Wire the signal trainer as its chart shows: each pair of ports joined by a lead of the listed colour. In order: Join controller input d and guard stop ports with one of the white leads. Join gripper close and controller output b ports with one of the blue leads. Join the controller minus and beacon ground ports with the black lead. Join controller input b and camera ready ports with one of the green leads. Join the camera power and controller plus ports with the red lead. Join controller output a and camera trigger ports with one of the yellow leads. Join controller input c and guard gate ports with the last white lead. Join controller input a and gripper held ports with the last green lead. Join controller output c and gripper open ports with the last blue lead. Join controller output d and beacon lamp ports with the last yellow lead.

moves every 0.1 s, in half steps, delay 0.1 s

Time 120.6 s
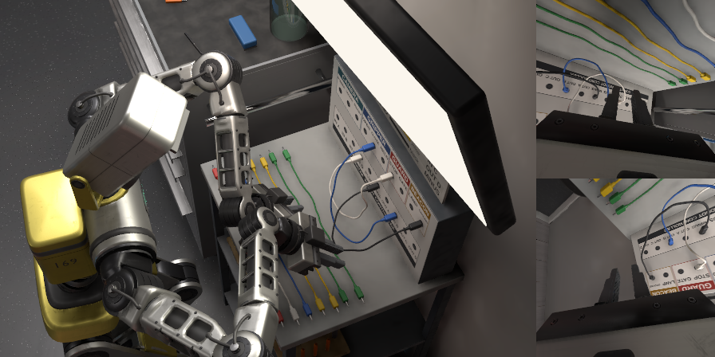C556 R534851440575566503496500600022e491802368 L512874489555566552431501572022e473801522

R497572496500538500500e544506568 L470530571498462502500
R500572498500538500500 L473530577500462500500
R500572498500536500500 L473530577502462500500
R502572498500536500500 L473528577500464500500
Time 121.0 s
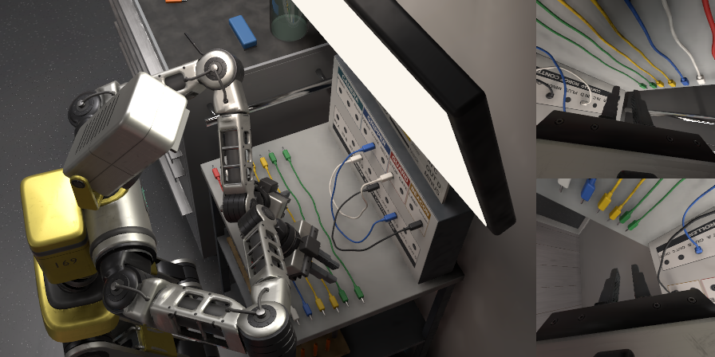C556 R533866439572567482525500597022e500804382 L505881504538567564414501550022e473805528

R502572498500538500500 L475530576500464500500
R502568498500538502500 L476528574500462500500
R504564499500536502500 L480526570500462502500
R511552505500536500500 L491522562500464500500
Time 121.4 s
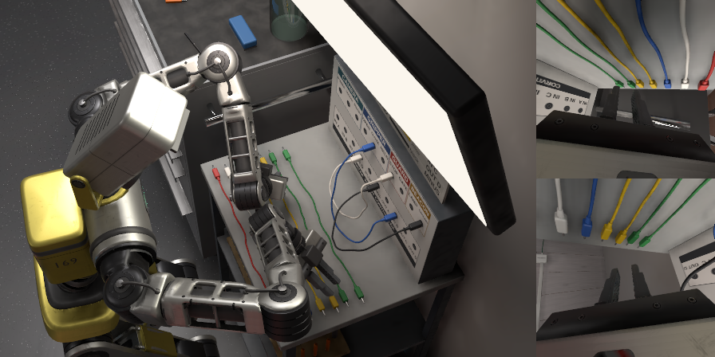C556 R534884439562567460554500584022e508816398 L498888522516567573402501520022e472810540

R519538507500536500500 L503518552500464500500
R526522510500536500500 L518510540500464500500
R532512514500536500500 L527506531500466500500
R537506517500536500500 L530506528500466500500
